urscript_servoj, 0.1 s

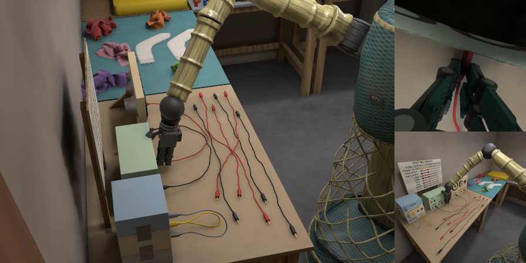R joints 125 27 11 89 -52 -35 49, 849 -411 44, 17 -9 -98, -41 -91 1, 12. Torso joints 621. Base. Camera 1555 804 1193, -47 -66 -59, -80 60 -3
servoj([2.1842, 0.4765, 0.1973, 1.5523, -0.8999, -0.6037, 0.8496])
rq_move(229)
set_torso([0.621])
set_base([0.000, 0.000, 0.0000])

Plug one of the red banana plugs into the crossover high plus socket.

servoj([2.1874, 0.4756, 0.1956, 1.5546, -0.8985, -0.6033, 0.8493])
rq_move(199)
